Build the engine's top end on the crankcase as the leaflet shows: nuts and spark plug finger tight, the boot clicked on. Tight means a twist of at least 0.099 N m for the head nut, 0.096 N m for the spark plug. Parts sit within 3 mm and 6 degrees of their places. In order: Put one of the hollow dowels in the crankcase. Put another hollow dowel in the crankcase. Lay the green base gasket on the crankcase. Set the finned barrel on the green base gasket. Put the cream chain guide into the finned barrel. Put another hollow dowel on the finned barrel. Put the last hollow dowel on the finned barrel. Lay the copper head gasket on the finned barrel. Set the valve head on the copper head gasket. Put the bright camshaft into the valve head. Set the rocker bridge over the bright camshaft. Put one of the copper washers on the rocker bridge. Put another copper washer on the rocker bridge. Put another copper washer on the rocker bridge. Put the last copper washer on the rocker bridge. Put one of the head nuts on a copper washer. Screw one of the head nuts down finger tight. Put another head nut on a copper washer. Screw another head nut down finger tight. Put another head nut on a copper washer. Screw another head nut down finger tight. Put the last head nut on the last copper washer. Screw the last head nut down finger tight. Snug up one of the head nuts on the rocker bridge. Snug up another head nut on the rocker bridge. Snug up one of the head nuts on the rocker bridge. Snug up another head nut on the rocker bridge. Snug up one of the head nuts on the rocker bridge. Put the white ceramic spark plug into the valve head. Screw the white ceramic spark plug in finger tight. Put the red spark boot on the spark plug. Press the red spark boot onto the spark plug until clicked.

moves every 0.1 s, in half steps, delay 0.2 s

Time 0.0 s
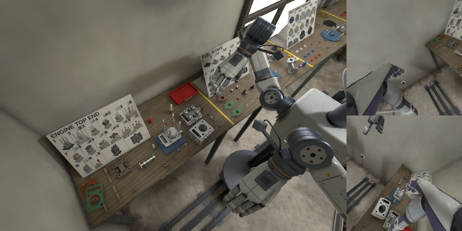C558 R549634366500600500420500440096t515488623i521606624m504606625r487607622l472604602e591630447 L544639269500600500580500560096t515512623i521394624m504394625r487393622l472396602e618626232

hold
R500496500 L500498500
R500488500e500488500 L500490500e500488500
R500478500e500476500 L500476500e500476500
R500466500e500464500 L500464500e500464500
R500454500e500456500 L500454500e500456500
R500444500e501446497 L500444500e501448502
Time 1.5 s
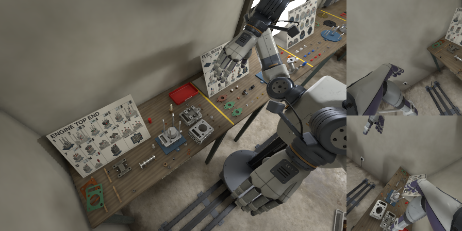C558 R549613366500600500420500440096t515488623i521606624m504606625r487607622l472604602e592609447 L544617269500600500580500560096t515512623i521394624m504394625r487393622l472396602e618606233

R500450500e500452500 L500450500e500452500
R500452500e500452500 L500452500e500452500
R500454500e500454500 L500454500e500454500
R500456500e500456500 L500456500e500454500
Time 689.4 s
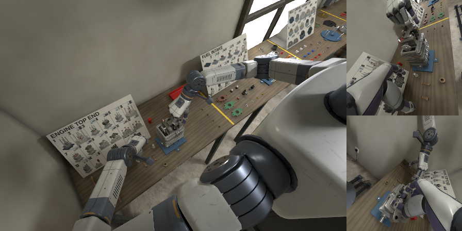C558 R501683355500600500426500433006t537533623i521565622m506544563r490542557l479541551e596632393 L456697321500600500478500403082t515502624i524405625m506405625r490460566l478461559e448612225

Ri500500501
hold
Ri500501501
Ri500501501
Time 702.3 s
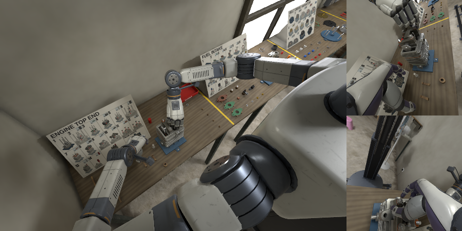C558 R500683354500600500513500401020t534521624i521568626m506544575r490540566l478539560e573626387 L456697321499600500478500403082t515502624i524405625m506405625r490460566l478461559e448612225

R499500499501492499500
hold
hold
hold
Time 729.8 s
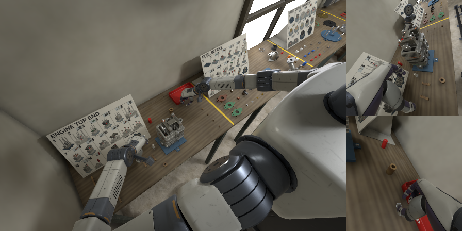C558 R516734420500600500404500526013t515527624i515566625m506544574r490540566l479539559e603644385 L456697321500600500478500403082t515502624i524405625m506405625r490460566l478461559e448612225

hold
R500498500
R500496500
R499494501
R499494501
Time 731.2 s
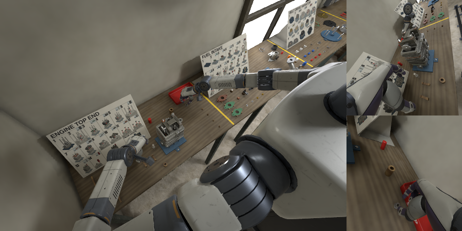C558 R515732420500600500404500526013t515527624i515566625m506544574r490540566l479539559e604644385 L456697321500600500478500403082t515502624i524405625m506405625r490460566l478461559e448612225

R503500497500484500500
R504500496500478500500
R504500496500476500500
R504500496500476500500
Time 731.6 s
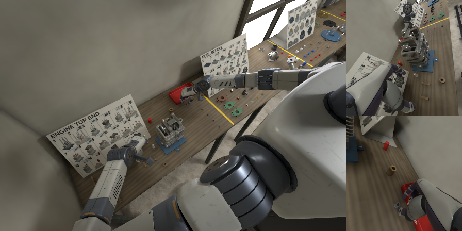C558 R516732420500600500402500520013t515527624i515566625m506544574r490540566l479539559e603643386 L456697321500600500478500403082t515502624i524405625m506405625r490460566l478461559e448612225

R503504497500480500500
R501508499500486500500
R501512499
R501514499
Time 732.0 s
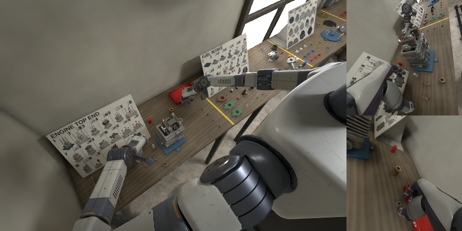C558 R516732419500600500400500506013t515527624i515566625m506544574r490540566l479539559e602644385 L456697321500600500478500403082t515502624i524405625m506405625r490460566l478461559e448612225

R501516499
R500514500
R501510499
R500506500
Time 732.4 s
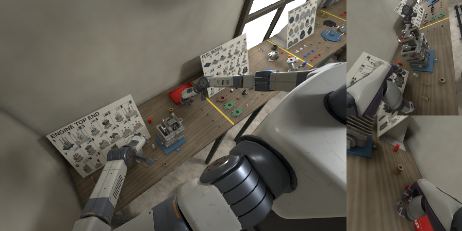C558 R516735419500600500400500504013t515527624i515566625m506544574r490540566l479539559e600645384 L456697321500600500478500403082t515502624i524405625m506405625r490460566l478461559e448612225

hold
hold
hold
R501500499500500503500
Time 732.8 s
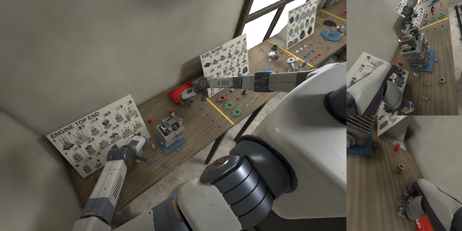C558 R516736419500600500400500504013t515527624i515566625m506544574r490540566l479539559e599645383 L456697321500600500478500403082t515502624i524405625m506405625r490460566l478461559e448612225

R503500500501500507500
R504500499501502510500
R504502499500502511500
R504502499501502510500t501500500
R504502499500502508500
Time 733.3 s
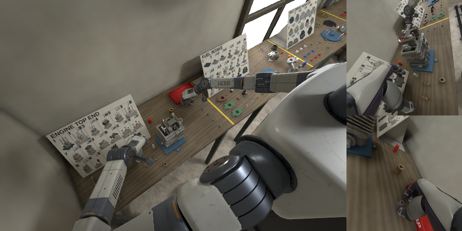C558 R517736419496600501400496505013t515527624i515566625m506544574r490540566l479539559e601646383 L456697321500600500478500403082t515502624i524405625m506405625r490460566l478461559e448612225

hold
hold
Rt501498500
hold
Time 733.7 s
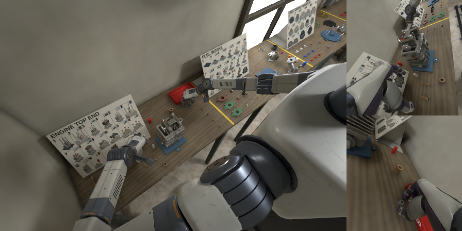C558 R517735419491600501401491506012t515528624i515566625m506544574r490540566l479539559e603648382 L456697321500600500478500403082t515502624i524405625m506405625r490460566l478461559e448612225

hold
Rt501503501i500496500
hold
Rt500504500i500496500
Rt500506500i500495500
hold
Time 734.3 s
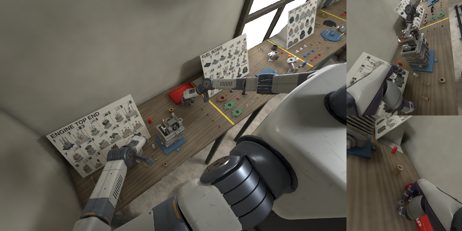C558 R517735419491600501401491506009t515529625i516563625m506544574r490540566l479539559e603647382 L456697321499600500478500403082t515502624i524405625m506405625r490460566l478461559e448612225

Rt500505500i500495500
Rt501506500i501495500
Rt501505500i500499500
Rt501507498i501495498
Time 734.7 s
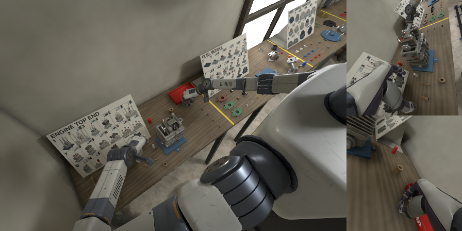C558 R517735419491600501401491506004t514533625i516559626m506544574r490540566l479539559e603647382 L456697321499600500478500403082t515502624i524405625m506405625r490460566l478461559e448612225

Rt501511496i501491496m500500497r500500497l500500498
Rt501514495i502487495
Rr500500497l501500497
Rt502514495m500500497r500500497
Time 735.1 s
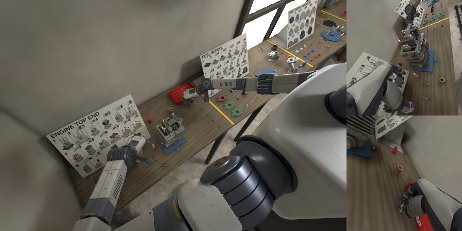C558 R517735419491600501401491506002t515534625i516558625m506544573r490540565l479539559e603647382 L456697321499600500478500403082t515502624i524405625m506405625r490460566l478461559e448612225

Rt501511497i501491497r500500498
Rt501503499i501497499m500499500r500500501l500500501
Rt500499500i500501500m500500502
Rt500496500i500503500
Rt500496500i499503500
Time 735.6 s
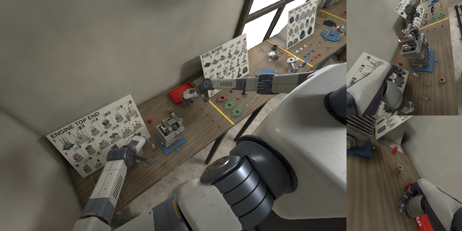C558 R517736419491600501401491506001t514535625i516558625m506544569r490540562l479539556e603648381 L456697321500600500478500403082t515502624i524405625m506405625r490460566l478461559e448612225

hold
hold
Rt500496501
hold
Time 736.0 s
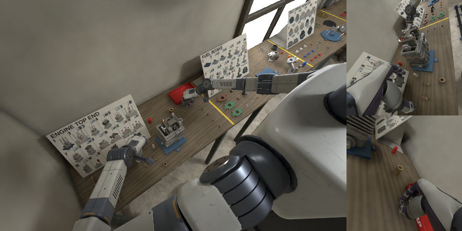C558 R517736419491600501401491506005t514533624i516561625m506544572r490540563l479539557e603648381 L456697321500600500478500403082t515502624i524405625m506405625r490460566l478461559e448612225

R500504500500500497500t501495501
R500506500t501495501
R500506500500498494500
R503506500500498494500t501495501
R501506501500498494500t501494502
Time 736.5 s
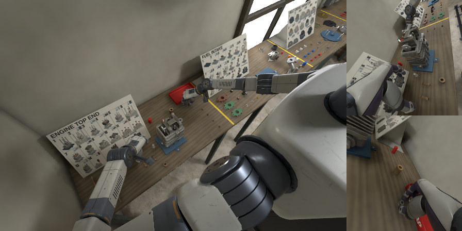C558 R517736419492600501400492506006t514532624i515561625m506544572r490540563l479539557e603647382 L456697321499600500478500403082t515502624i524405625m506405625r490460566l478461559e448612225

R503506500
Rt500493502
R504508499499500499500t500493501
hold
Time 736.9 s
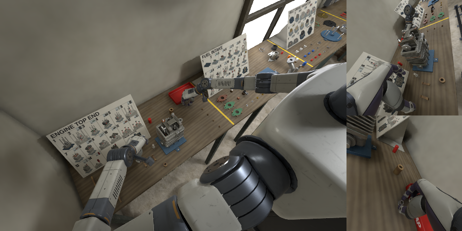C558 R517736419495600501400495505006t515532625i515561625m506544572r490540563l479539557e601646382 L456697321500600500478500403082t515502624i524405625m506405625r490460566l478461559e448612225

Rt500492501
hold
Rt500503500i500496500m500499503r500500503l500500502
Rt500504500
Rt500505500i500495500l500500502
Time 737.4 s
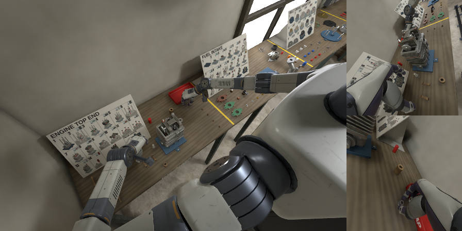C558 R517736419495600500400495505006t515532624i515561625m506544572r490540563l479539557e601646382 L456697321500600500478500403082t515502624i524405625m506405625r490460566l478461559e448612225

Rt500501500i500498500
Rt501504499i501493498m500500498r500500499l500500499
Rt501507497i502490496m500500497r500500497l500500497
Rm500500497l501500497
Rt501510497i501491497m500500497r500500497l501500497
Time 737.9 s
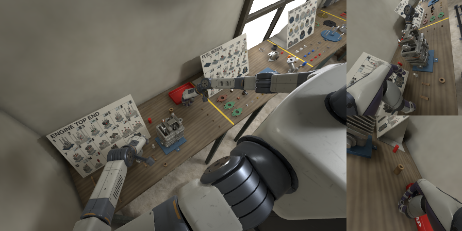C558 R517736419496600500400496505002t515534624i516559626m506543574r490540566l479539559e601646382 L456697321499600500478500403082t515502624i524405625m506405625r490460566l478461559e448612225

Rm500500497r500500497
Rt501509498m500500497l500500498
Rm500500497r500500497l500500498
hold
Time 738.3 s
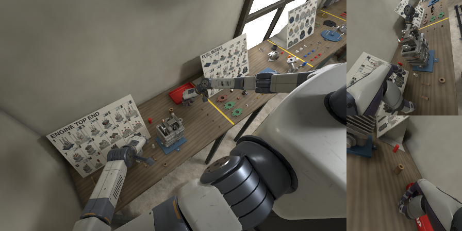C558 R517736419496600500400496505002t515534624i516557625m506544571r490540563l479539556e601646382 L456697321499600500478500403082t515502624i524405625m506405625r490460566l478461559e448612225

R500504500m500500497r500501497l500501498
R500502500
R499498499m500500497r500501498l500501498
R499496499
R499492499m500501498r500501499l500501499
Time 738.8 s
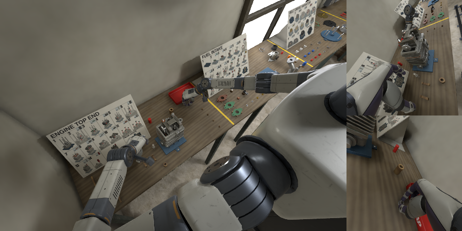C558 R517736419496600500400496505002t515534624i516558625m506544566r490540558l479540553e601646382 L456697321499600500478500403082t515502624i524405625m506405625r490460566l478461559e448612225

R500490500e510490510
hold
Rm500500499r500501499
hold
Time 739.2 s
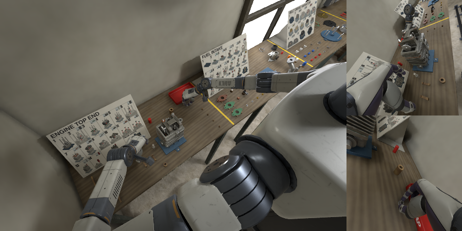C558 R517735419496600500400496505002t515534624i516557625m506545564r490541557l479541551e603646383 L456697321500600500478500403082t515502624i524405625m506405625r490460566l478461559e448612225

hold
R500496500
R500492497
R502486496
R502482496
